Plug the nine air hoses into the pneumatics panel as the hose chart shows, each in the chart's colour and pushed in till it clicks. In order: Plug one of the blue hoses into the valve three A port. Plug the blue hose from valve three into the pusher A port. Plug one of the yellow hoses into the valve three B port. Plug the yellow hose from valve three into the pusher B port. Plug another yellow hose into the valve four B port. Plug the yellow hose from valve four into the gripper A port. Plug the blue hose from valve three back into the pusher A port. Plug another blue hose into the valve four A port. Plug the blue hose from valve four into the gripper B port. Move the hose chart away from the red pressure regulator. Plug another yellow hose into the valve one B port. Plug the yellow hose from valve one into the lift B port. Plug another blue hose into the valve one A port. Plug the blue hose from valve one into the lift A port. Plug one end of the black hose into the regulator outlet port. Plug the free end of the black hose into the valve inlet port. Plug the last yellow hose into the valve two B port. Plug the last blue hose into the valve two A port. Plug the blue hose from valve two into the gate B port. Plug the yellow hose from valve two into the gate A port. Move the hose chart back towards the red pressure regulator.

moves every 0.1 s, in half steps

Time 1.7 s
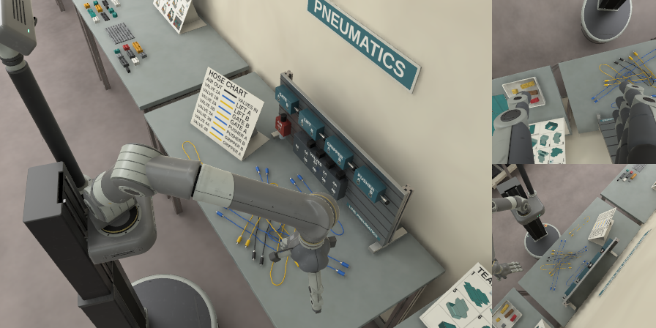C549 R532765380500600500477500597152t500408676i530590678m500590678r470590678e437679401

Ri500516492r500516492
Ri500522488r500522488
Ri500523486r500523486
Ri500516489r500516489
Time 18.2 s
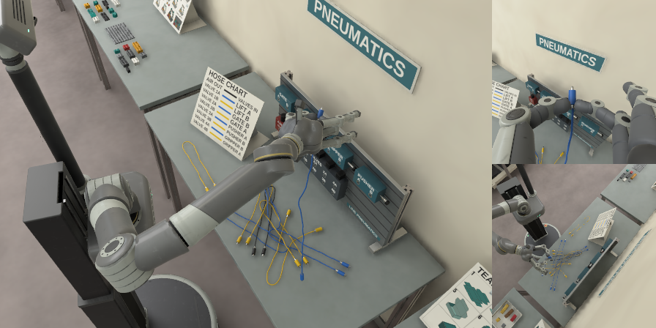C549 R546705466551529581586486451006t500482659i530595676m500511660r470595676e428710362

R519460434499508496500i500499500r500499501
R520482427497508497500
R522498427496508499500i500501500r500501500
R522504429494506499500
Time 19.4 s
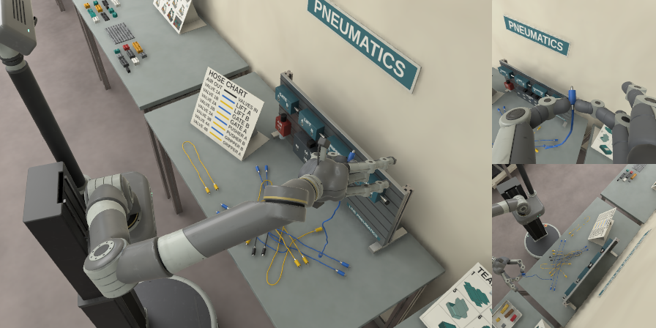C549 R559701421564535569577478440006t500482659i530594677m500511660r470594677e423711359

R501500496498502500500
R500500502
hold
hold
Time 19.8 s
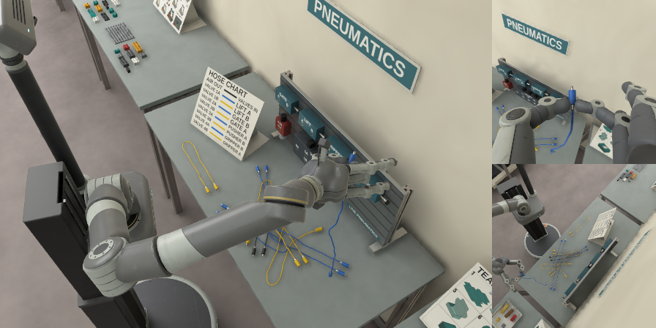C549 R559701421564536568577478440006t500482659i530594677m500511661r470594677e423710359

hold
hold
hold
hold
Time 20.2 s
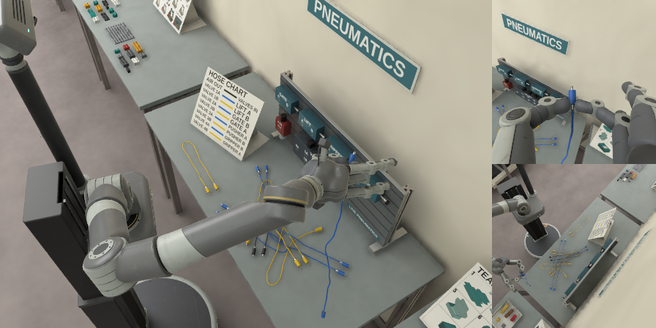C549 R559701421564536568577478440006t500482659i530594677m500511661r470594677e423710359

hold
hold
hold
hold
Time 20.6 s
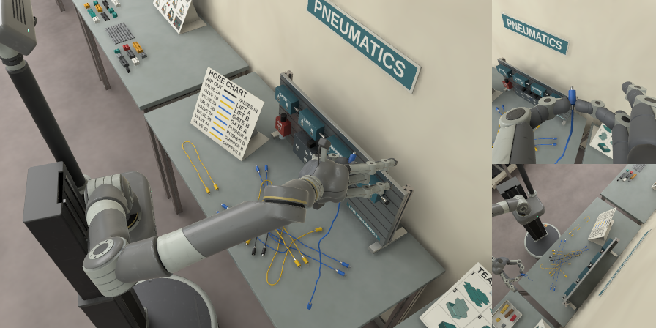C549 R559701421564536568577478440006t500482659i530594677m500511661r470594677e423710359

hold
hold
hold
hold
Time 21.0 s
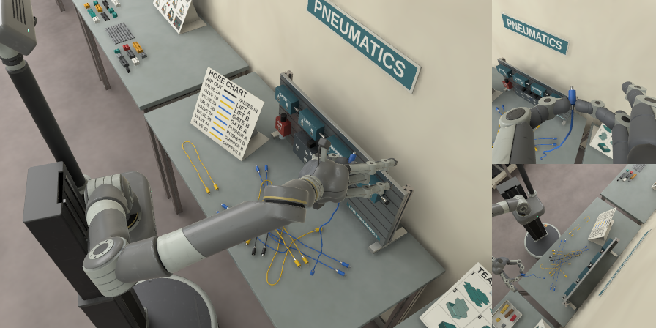C549 R559701421564536568577478440006t500482659i530594677m500511661r470594677e423710359

hold
hold
hold
hold
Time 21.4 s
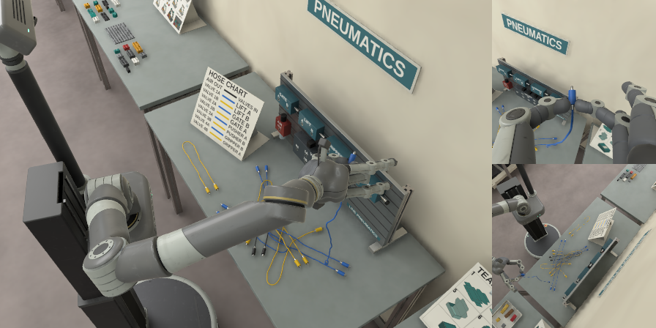C549 R559701421564536568577478440006t500482659i530594677m500511661r470594677e423710359

hold
hold
hold
hold
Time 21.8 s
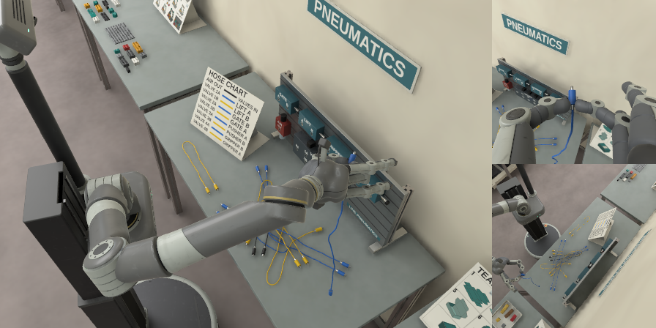C549 R559701421564536568577478440006t500482659i530594677m500511661r470594677e423710359

hold
hold
hold
hold
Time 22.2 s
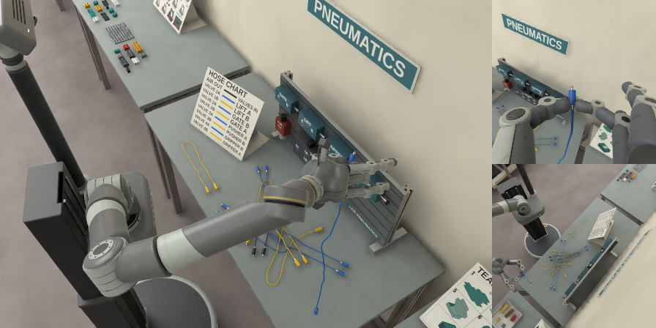C549 R559701421564536568577478440006t500482659i530594677m500511661r470594677e423710359

hold
hold
hold
hold
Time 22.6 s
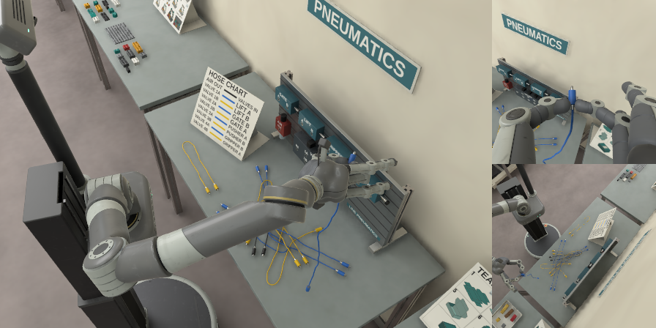C549 R559701421564536568577478440006t500482659i530594677m500511661r470594677e423710359

hold
hold
hold
hold
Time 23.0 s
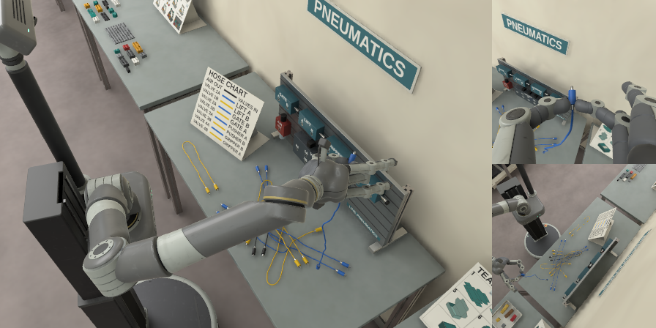C549 R559701421564536568577478440006t500482659i530594677m500511661r470594677e423710359

hold
hold
hold
hold
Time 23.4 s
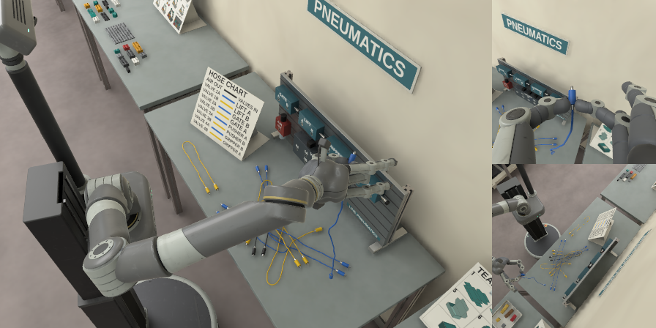C549 R559701421564536568577478440006t500482659i530594677m500511661r470594677e423710359

hold
hold
hold
hold
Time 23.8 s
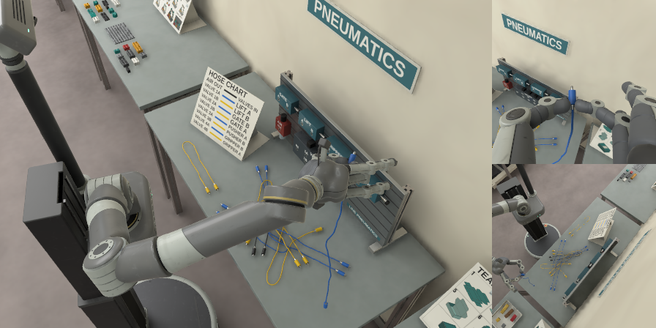C549 R559701421564536568577478440006t500482659i530594677m500511661r470594677e423710359

hold
hold
hold
hold
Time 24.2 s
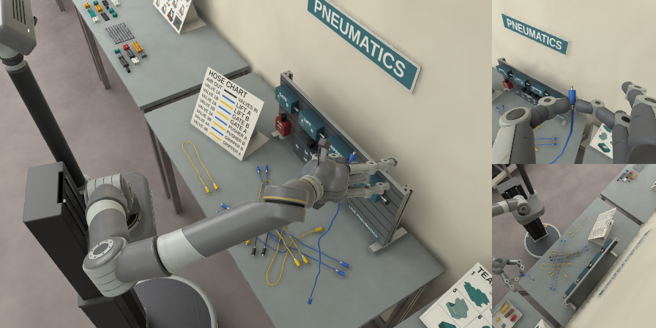C549 R559701421564536568577478440006t500482659i530594677m500511661r470594677e423710359

hold
hold
hold
hold
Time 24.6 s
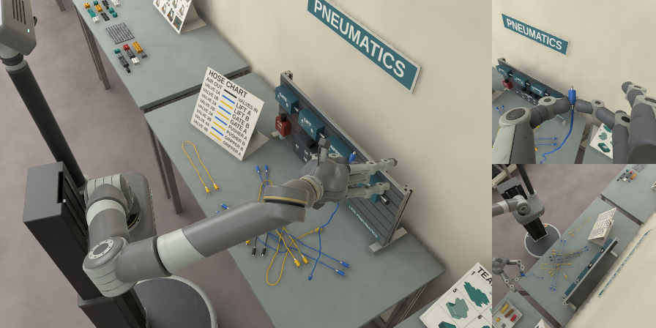C549 R559701421564536568577478440006t500482659i530594677m500511661r470594677e423710359

hold
hold
hold
hold
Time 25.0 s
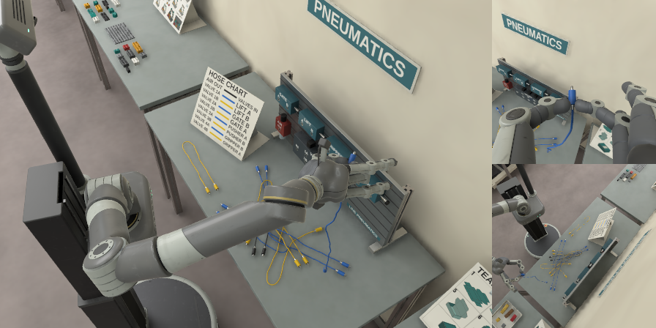C549 R559701421564536568577478440006t500482659i530594677m500511661r470594677e423710359

hold
hold
hold
hold
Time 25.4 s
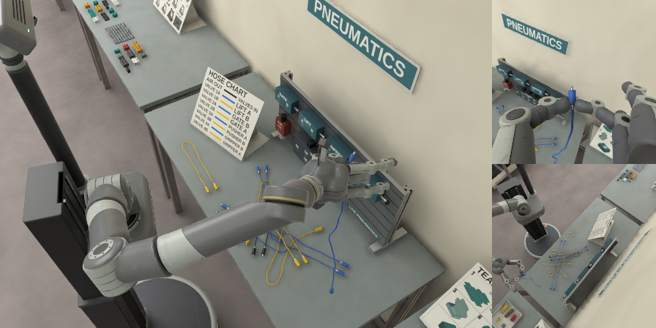C549 R559701421564536568577478440006t500482659i530594677m500511661r470594677e423710359

hold
hold
hold
hold
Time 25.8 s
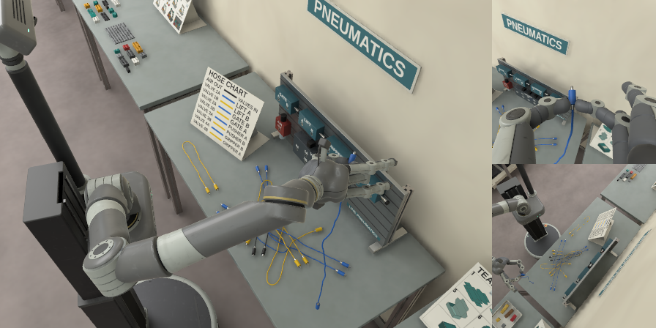C549 R559701421564536568577478440006t500482659i530594677m500511661r470594677e423710359

hold
hold
hold
hold
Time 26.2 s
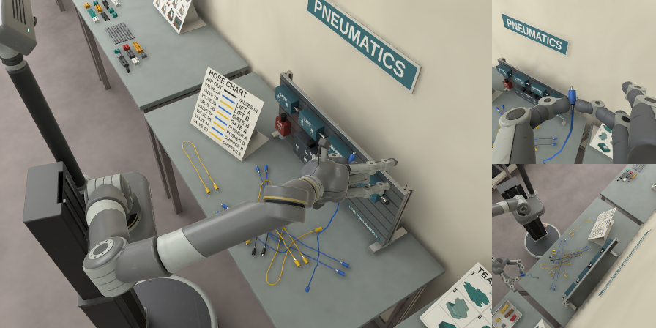C549 R559701421564536568577478440006t500482659i530594677m500511661r470594677e423710359

hold
hold
hold
hold
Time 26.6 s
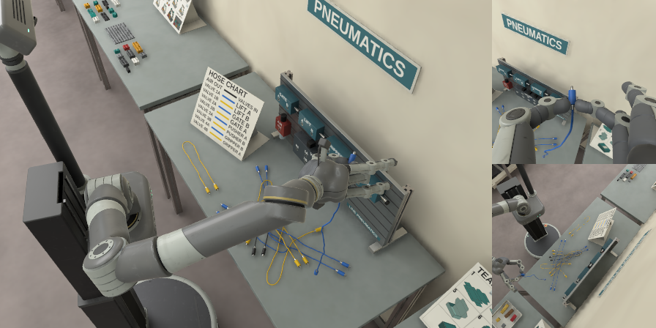C549 R559701421564536568577478440006t500482659i530594677m500511661r470594677e423710359

hold
hold
hold
hold
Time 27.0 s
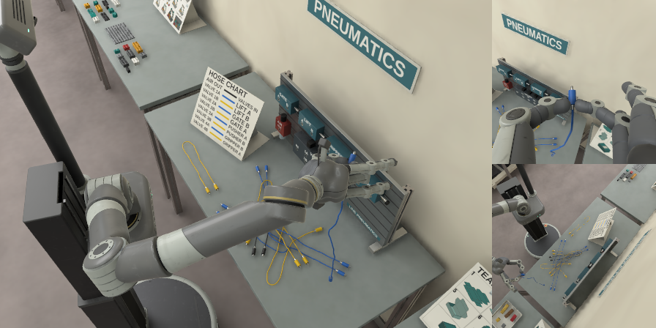C549 R559701421564536568577478440006t500482659i530594677m500511661r470594677e423710359

hold
hold
hold
hold
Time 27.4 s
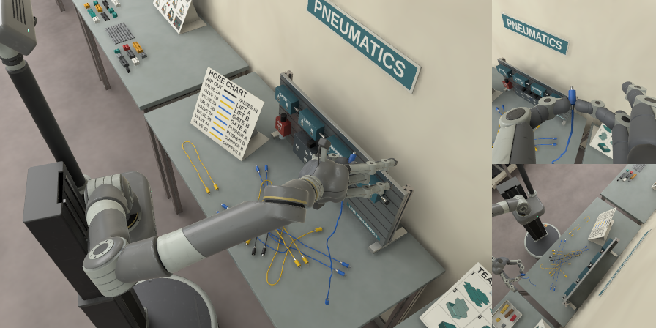C549 R559701421564536568577478440006t500482659i530594677m500511661r470594677e423710359

hold
hold
hold
hold
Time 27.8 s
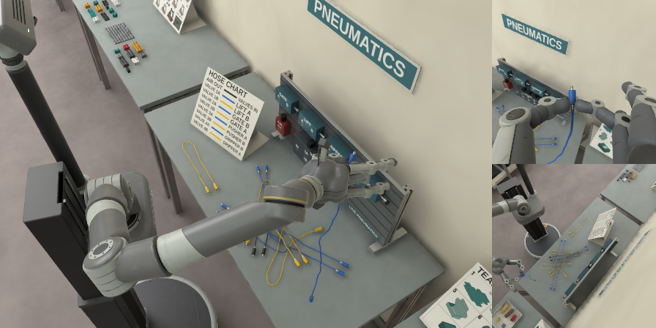C549 R559701421564536568577478440006t500482659i530594677m500511661r470594677e423710359

hold
hold
hold
hold
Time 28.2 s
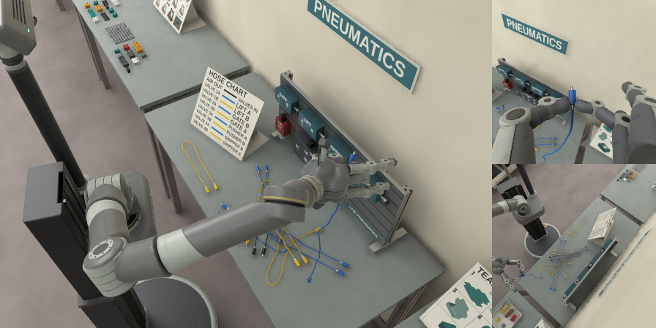C549 R559701421564536568577478440006t500482659i530594677m500511661r470594677e423710359

hold
hold
hold
hold
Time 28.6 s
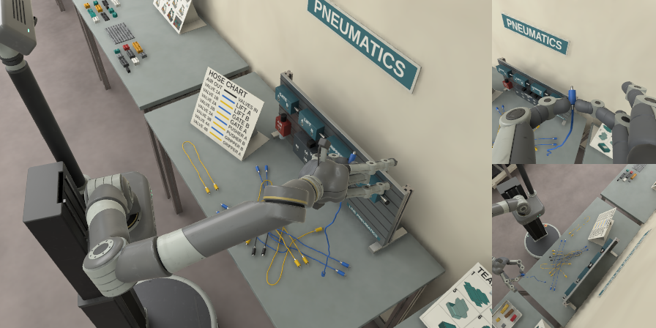C549 R559701421564536568577478440006t500482659i530594677m500511661r470594677e423710359

hold
hold
hold
hold
